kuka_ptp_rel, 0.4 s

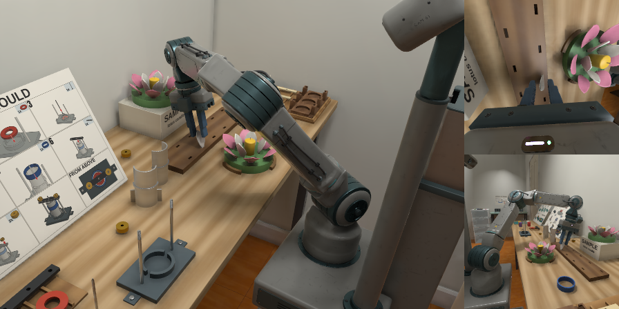R joints 123 -42 93 97 33 95 51, 476 15 58, -26 -2 -97, -96 -7 26, 24. Torso joints 260. Camera -120 901 649, 41 -75 -52, -86 -51 6

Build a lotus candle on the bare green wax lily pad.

PTP_REL {A1 -0.03, A2 -0.01, A3 -0.01, A4 0.07, A5 -0.01, A6 -0.04, A7 -0.01}
GRIP(17.2)
